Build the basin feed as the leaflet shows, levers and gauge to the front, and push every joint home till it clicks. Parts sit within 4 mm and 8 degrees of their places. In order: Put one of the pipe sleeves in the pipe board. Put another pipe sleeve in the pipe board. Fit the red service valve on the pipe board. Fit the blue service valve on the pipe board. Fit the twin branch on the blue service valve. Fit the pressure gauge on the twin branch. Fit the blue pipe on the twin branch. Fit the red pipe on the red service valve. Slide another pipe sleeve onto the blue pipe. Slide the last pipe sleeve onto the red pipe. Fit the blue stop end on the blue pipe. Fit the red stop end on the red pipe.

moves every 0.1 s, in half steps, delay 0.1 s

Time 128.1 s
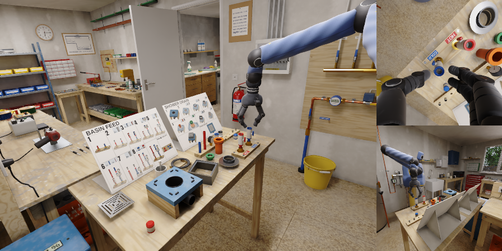C520 R583599518498600504401498488041t500468676i515530678m485532678e677477466

R459484516500444498500
R461492514500444498500
R465496515500444498500
R467496515500444498500
R469500513500444498500
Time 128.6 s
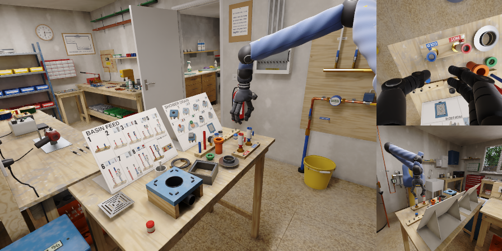C520 R572596522499600503420500440039t500468676i515530678m485530678e664472468

R470502511502444500500
R470502511502444500500
R472504511500446500500
R470506511500446498500
R470508509500444498500
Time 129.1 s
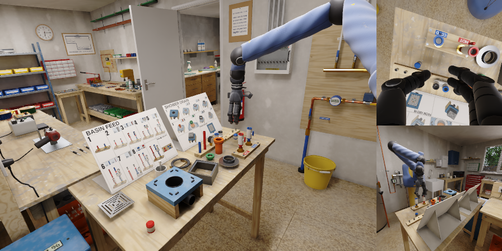C520 R564598526499600502460501408039t500468676i515530678m485530678e652470469

R472510509500444500500
R474510509500446500500
R474506509500446500500
R472506509502446500500
R472510511502446500500
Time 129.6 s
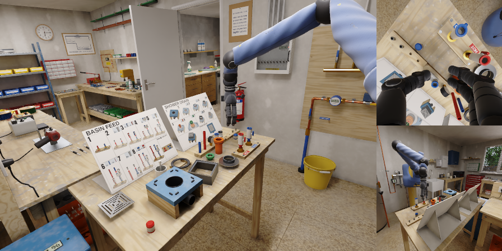C520 R556601529500600501511501401039t500468676i515530678m485530678e640468469

R472512511500444500500
R469514513498444500500
R467514515500446500500
R463520514500448502500
R463524512500452502500
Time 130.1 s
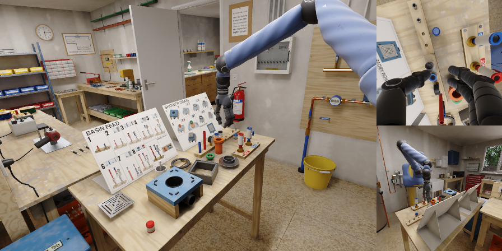C520 R547606533500600500559500419039t500468676i515530678m485530678e626468469

R476526509500468500500
R488522503502484502500
R496512500
hold
hold
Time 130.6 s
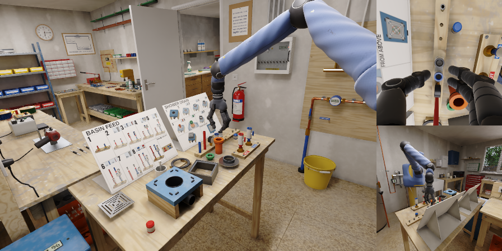C520 R541612535500600500574500433039t500468676i515530678m485530678e621471470

hold
hold
R504496498
hold
hold
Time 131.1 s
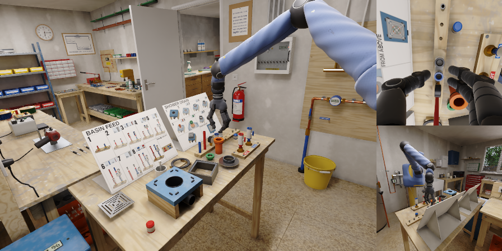C520 R541611535500600500574500433039t500468676i515530678m485530678e621471470

hold
R502516500t500499500i500501500m500501500
R500536502500500498500
R502552500
R502554498
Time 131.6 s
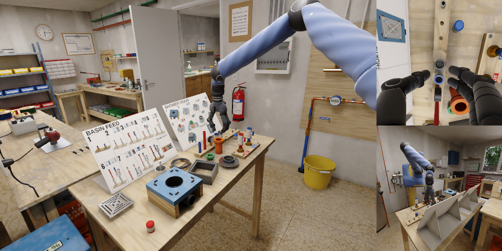C520 R541619535501600500574499433041t500468676i515531678m485531678e619475473

R502542494
R502526494
R502510496
hold
hold
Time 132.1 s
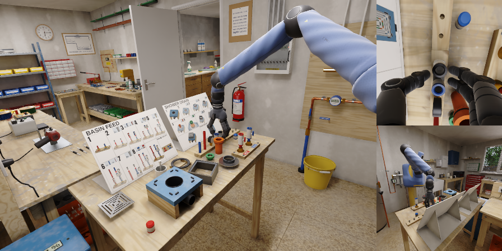C520 R541626535501600500574500433041t500468676i515531678m485531678e618479475

hold
R502498498t500504500i500496500m500495500
R502500498
Rt500504500i500496500m500495500
Rt500504500i500496500m500495500
Rt500504500i500496500m500495500
Rt500504500i500496500m500495500
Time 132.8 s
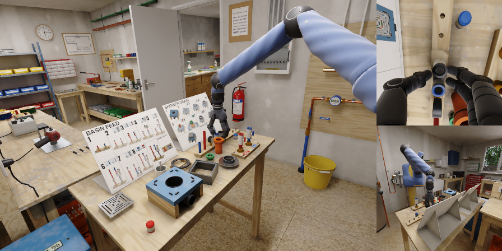C520 R541626535501600500574500433030t500473676i515526678m485525678e618479475

Rt500504500i500496500m500495500
Rt500499500i500496500m500499500
Rt500501500i500501500
Rt500511496i500493497m500491496
Rt500523490i500485494m500482493
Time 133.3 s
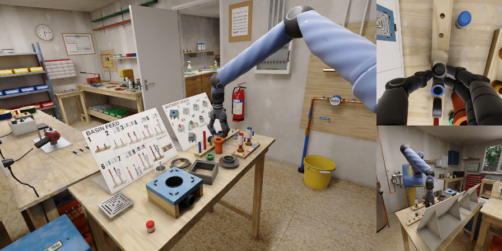C520 R541626535501600500574500433026t500474677i515523678m485523678e618479475

Rt500530486i500477491m500476490
hold
Rt500527488
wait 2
R502480498
R504462496
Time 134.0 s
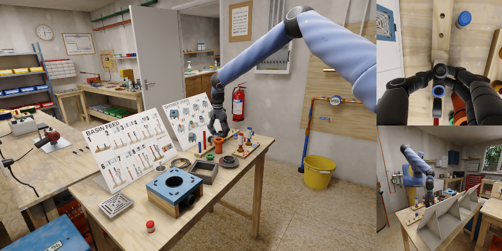C520 R541626535501600500574500433021t500477675i515522677m485521677e618479475

R514446491
R529436485
R549434480
R563434475
R573436469
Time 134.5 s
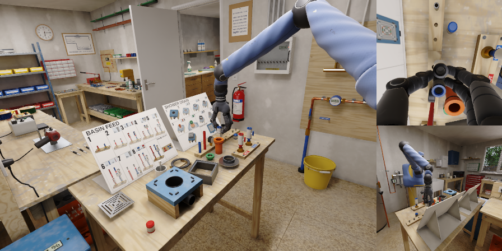C520 R549612532500600501574500433021t500477675i515522677m485521677e628466468

R580438465
R586442462
R590446460
R588452462
R579460467
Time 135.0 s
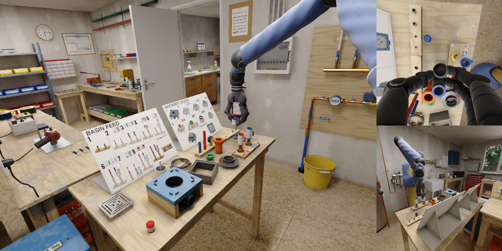C520 R571597522500600501574501433021t500477675i515522677m485521677e648451456

R565472475
R549486480
R529502487
R510512494
R502510498
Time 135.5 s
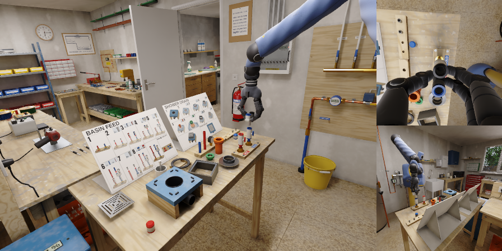C520 R584594517500600500574500433021t500477675i515522677m485521677e656448451

hold
hold
hold
hold
hold
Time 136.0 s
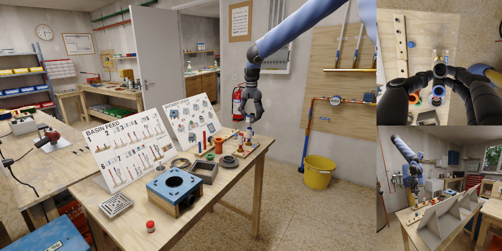C520 R584595517500600500574500433021t500477675i515522677m485521677e656448451

R496498500498498498500
R494500500498496496500
R494502498498496496500
R498504498
R500504498
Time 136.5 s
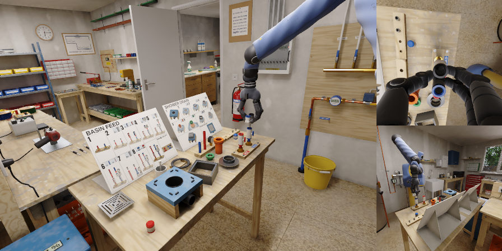C520 R583596517503600499576497435021t500477675i515522677m485521677e652448452

R502504498
R502506500
R502506500
R502508500
R502510500
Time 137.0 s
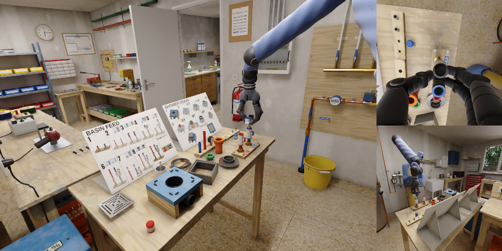C520 R583598518503600499576497435021t500477675i515522677m485521677e652450453

R500510498
R500508498
R500508498
R500508498
R500506498
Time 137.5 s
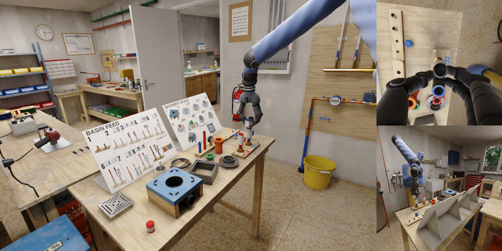C520 R583601518503600498576497435021t500477675i515522677m485521677e651451455

R500506498
R500506498
R500508500
R502512500
R502514498
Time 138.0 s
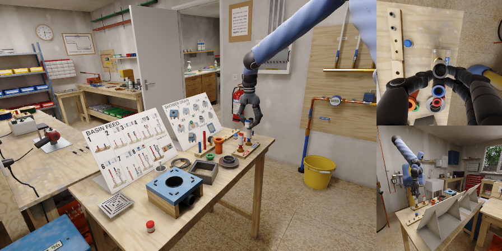C520 R583602518503600499576497435021t500477675i515522677m485521677e651452456

R500518496
R500522496
R500498500
R502498498
R500500498
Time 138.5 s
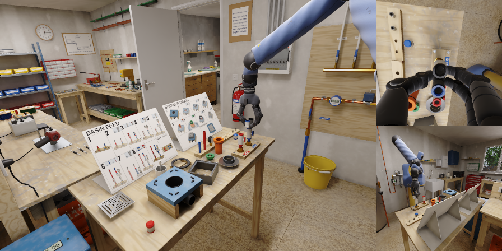C520 R583602518503600498576497435021t500477675i515522677m485521677e651452456

hold
hold
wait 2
R500498496t500522491i500483494m500482494
Rt500509497i500493498m500493498
Rt500499500i500501500m500501500
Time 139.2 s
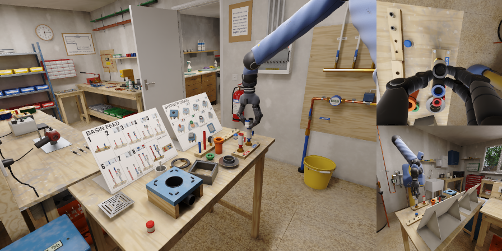C520 R583602518503600498576497435022t500477675i515522677m485521677e651452455

R500498498t500498500i500502500m500502500
Rt500497500i500503500m500503500
R500496498t500496500i500504500m500503500
R500480498t500493500i500506500m500507500
R500460498500502500500
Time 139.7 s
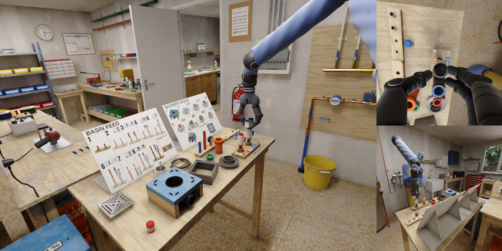C520 R583601518503600498576497435032t500472676i515527677m485526678e651451455

R500440498500508500500t500496501i500504501
R496432500500518500500
R482442499498536498500
R466462499496550498500
R458482502496558498500
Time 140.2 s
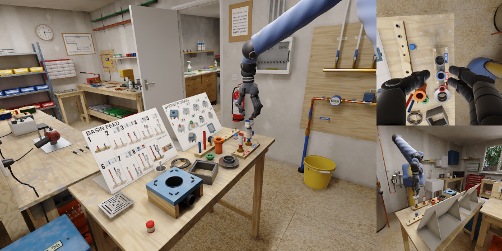C520 R579587518503600497557496418041t500468677i515531678m485531678e652448452

R456496502498560496500
R458502502498558496500
R460504500498558496500
R464504498498558496500
R464506498498558494500
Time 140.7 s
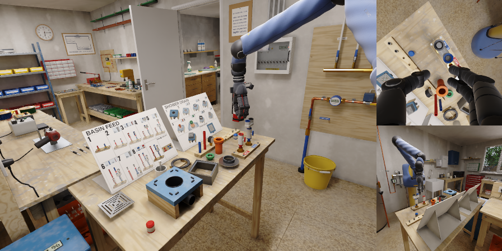C520 R567588519504600493505493400041t500468677i515531678m485531678e648456460

R466508499496558494500
R470510501498558494500
R472510499498558494500
R472508499498558492500
R472508497498556492500
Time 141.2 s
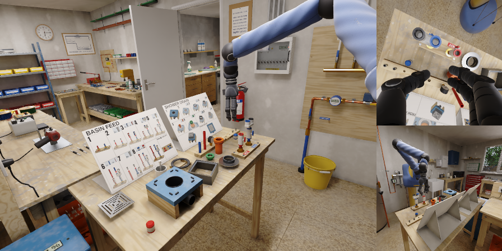C520 R559591519505599488452492413041t500468677i515531678m485531678e643466468

R472510499498556492500
R474510501498558492500
R476512501498558490500e461530520
R472514501500556490500e451518512
R472512501500556490500e453520512
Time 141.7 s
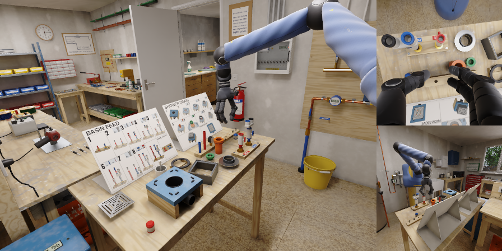C520 R551595520506599484414497450041t500468677i515531678m485531678e635473473

R472512499498556490500e452518510
R472514499498556490500e455524514
R472516501500558490500e455524512
R472516501500558490500e454524510
R470516501501556488500e453532514
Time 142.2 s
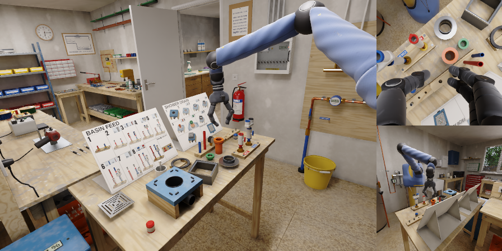C520 R543599520507598480400507501041t500468677i515531678m485531678e625477475

R468518499501556488500e447528512
R466520501501556488500e447534512
R466522501499556488500e446536510
R462526500501554488500e442538510
R462530500501550488500e443546514
